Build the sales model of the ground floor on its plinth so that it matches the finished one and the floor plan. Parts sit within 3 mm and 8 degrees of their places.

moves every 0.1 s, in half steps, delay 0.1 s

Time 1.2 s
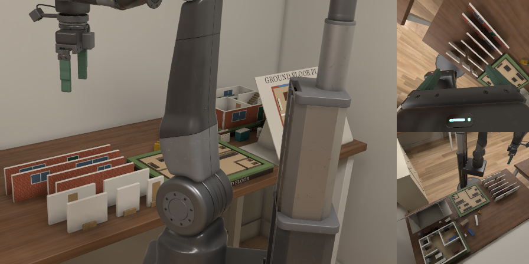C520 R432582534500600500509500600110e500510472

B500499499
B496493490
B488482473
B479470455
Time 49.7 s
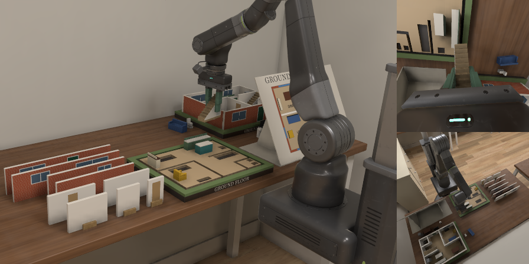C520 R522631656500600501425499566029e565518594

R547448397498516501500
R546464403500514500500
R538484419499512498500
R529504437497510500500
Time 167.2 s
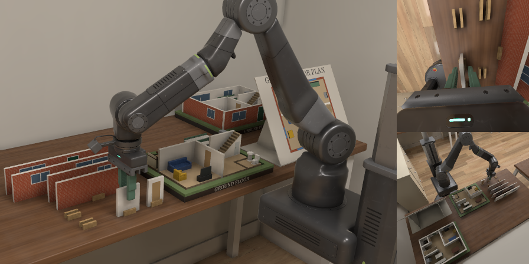C520 R464654534500600501436500577024e532533543

R501498502500500500476
hold
hold
hold
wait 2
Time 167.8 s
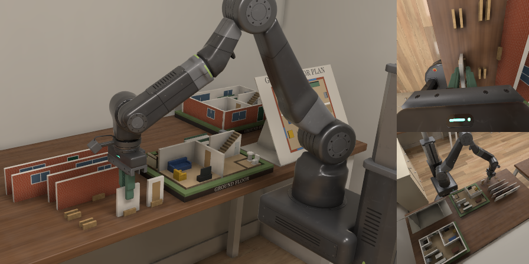C520 R464654534500600501436500577008e532533543

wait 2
R502476503
R506452505
R515422514
R525404521
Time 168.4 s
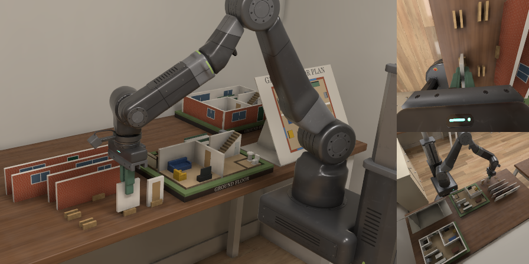C520 R464649535500600500436500577007e534531544

R531410527
R538432532
R553462550500500500500
R570482570
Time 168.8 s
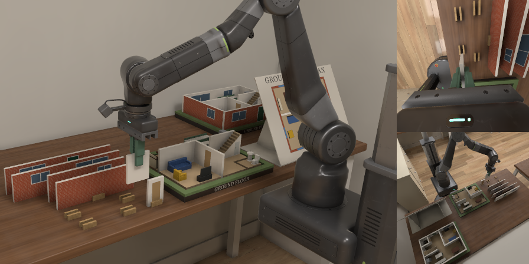C520 R470632540500600500436500577007e547522550

R581490585
R584490590
R583492585
R583494581
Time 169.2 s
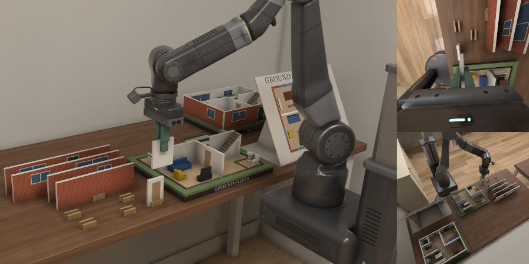C520 R486629557499600500436500577007e561516558

R583490581
R583486585
R586490586
R589496586
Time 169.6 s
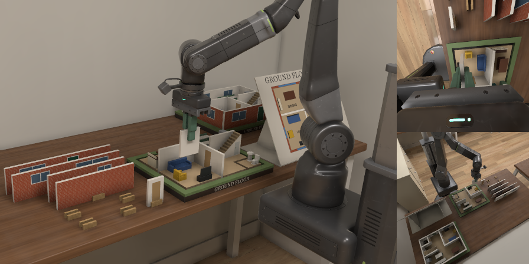C520 R504627574499600500436500577007e577512565

R592498587
R593500588
R590506588
R584510587
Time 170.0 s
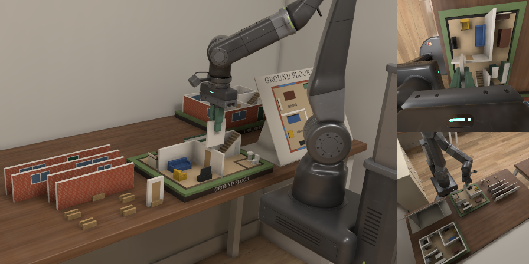C520 R523626593499600500436500577007e591510567

R579518583
R572528576
R552540556
R532548534
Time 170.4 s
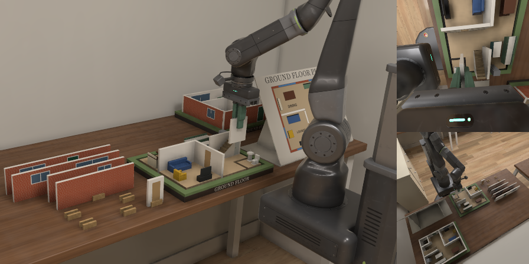C520 R540630610499600499436500577007e594510567

R516554518
R507554510
R501540504
R501522502
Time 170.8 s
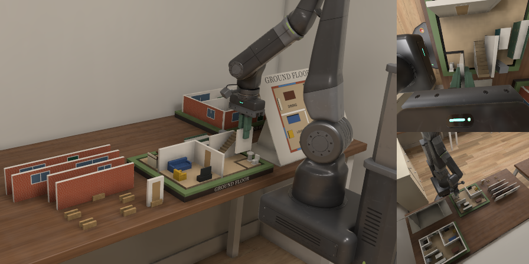C520 R545641615500600500436500577007e584511573

R500512500
R500508500
hold
hold
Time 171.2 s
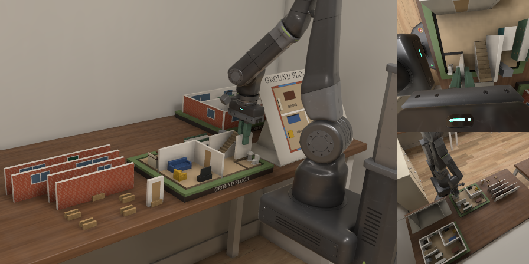C520 R545645615500600500436500577007e580511575

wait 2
R499502498
hold
R499502498
R499504498
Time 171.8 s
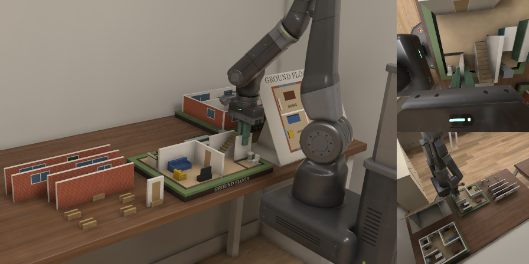C520 R544646615500600500436500577007e580511575

R498508497
R499508498
R500510500
R502510499
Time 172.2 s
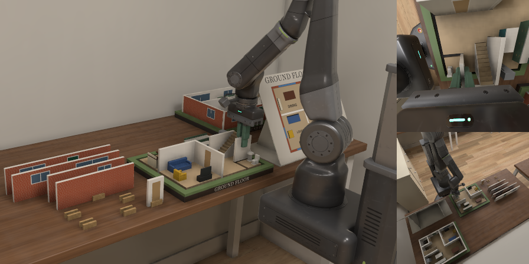C520 R544647615500600500436500577007e578512576

R503510500
R501506502
hold
R500500500
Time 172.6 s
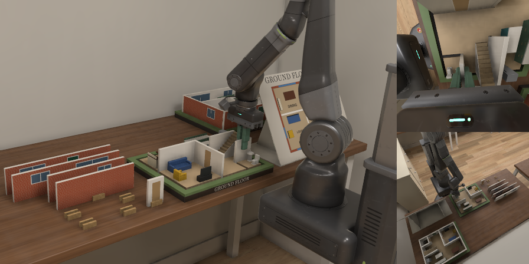C520 R544649615500600500436500577007e576512577

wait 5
R499500498
hold
hold
hold
R502500499500500500515
R502498499500500500509
hold
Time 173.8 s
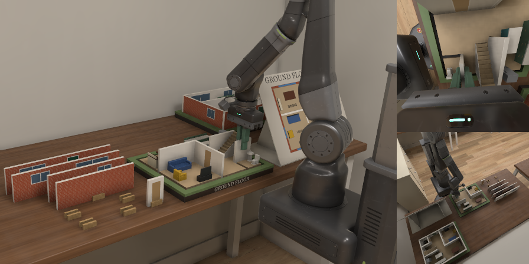C520 R544649615500600500436500577007e576512577

hold
R500500500
hold
hold
hold
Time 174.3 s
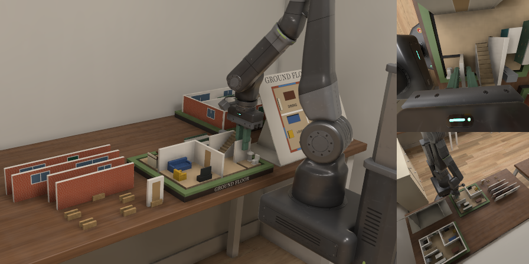C520 R544649615500600500436500577016e576512577

R499478498
R498456497
R494440492
R486438483500500500508
R466452466
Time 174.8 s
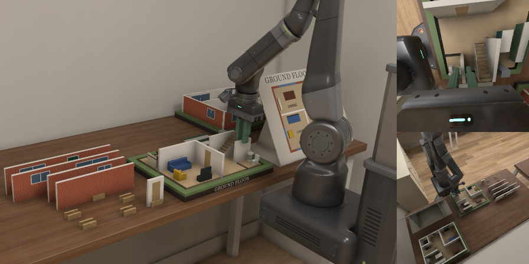C520 R543641614500600500436499577016e584511572

R446472445
R429482425
R419484411
R416488403
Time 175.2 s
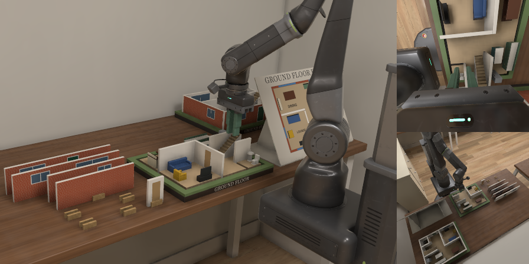C520 R533634603500600501436499577016e589510568

R416494403
R417502405
R416510407
R416520410
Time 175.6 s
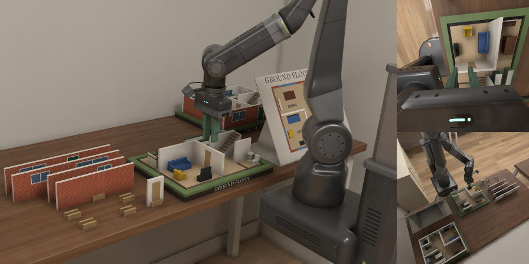C520 R515632583500600501436499577024e581511566

R412526411
R407530412
R408532413
R421530424
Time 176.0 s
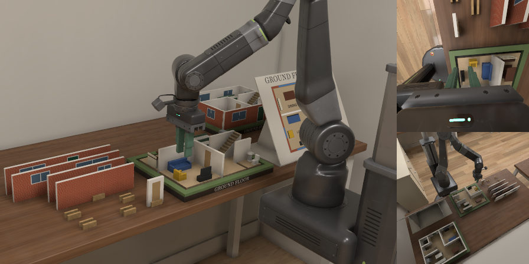C520 R496637563500600501436499577024e563515560

R434524439
R456516460
R475512476
R489506488
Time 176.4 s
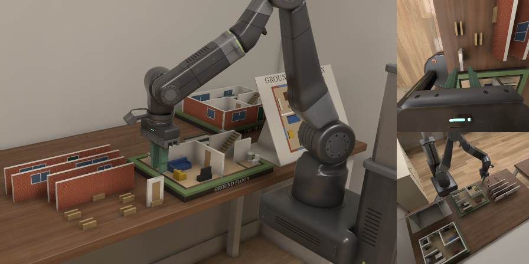C520 R482642550500600501436500577024e550521553

hold
hold
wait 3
R504500502
hold
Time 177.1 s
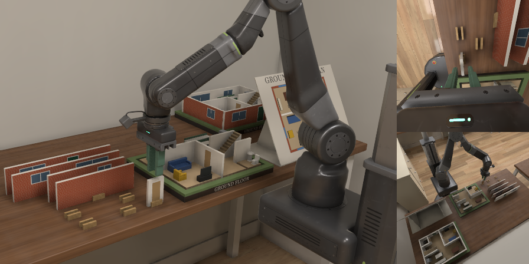C520 R480643548500600500436500577024e548521552

hold
R501498502
hold
R501502502
R503514500
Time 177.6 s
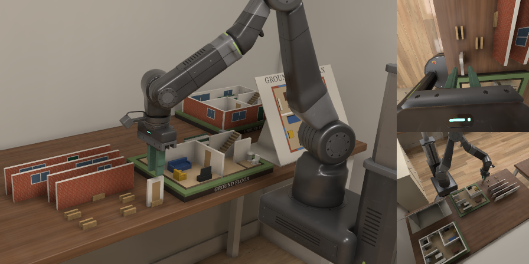C520 R480643549500600500436500577024e549521552

R504528499
R503540498
R502546499
R502536499
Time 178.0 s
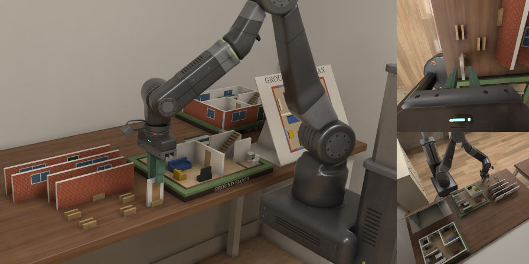C520 R481650548500600500436500577024e545523551

R503518500
R501506502
hold
hold
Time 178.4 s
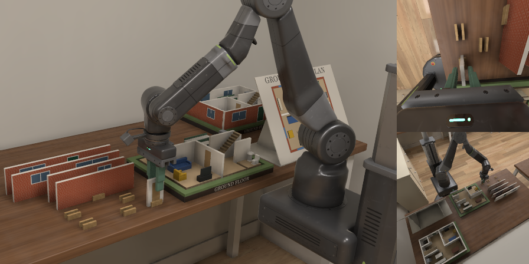C520 R481654548500600500436500577024e542525550

R503498500500500500476
hold
hold
R501500502
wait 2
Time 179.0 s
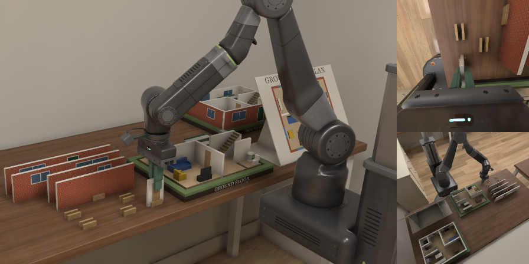C520 R481654548500600500436500577007e542525550

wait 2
R504478502501498502500
R506458505501496502500
R519448516500488500500
R535448532500476500500
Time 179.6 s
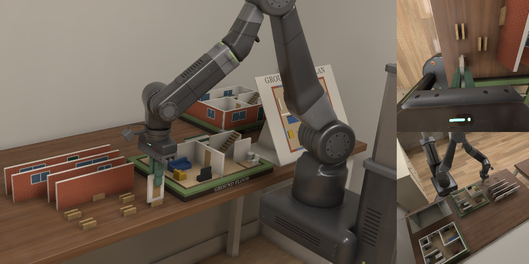C520 R481649549499600501435499576007e545523551

R557448552500460500500
R576448571500448500500
R585454577500442500500
R588460578502440499500
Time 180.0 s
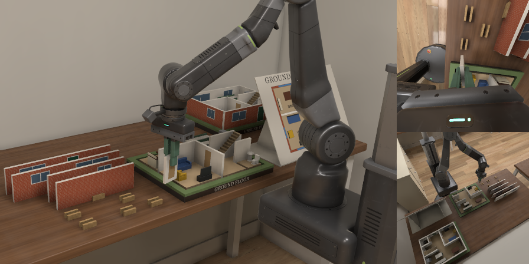C520 R492638559499600500417499556007e560516558

R588460575502438499500
R590460574502436499500
R592466577502436499500
R593472581502436499500
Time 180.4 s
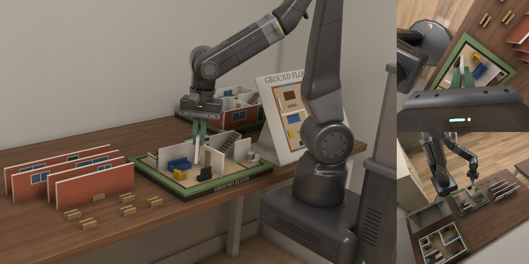C520 R511630575499600500401499513007e581511565

R593478581502436499500
R591484580502436499500
R585492574502440499500
R575498567503446498500
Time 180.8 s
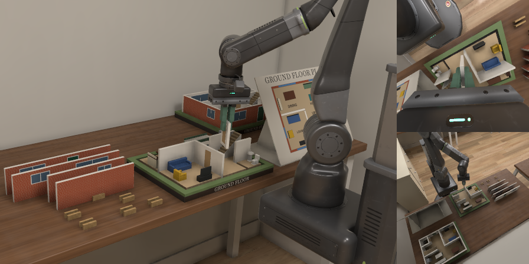C520 R530625592499600500406498466007e599510565

R557510552503458498500
R538526536502470499500
R521556519500484497500
R509580509
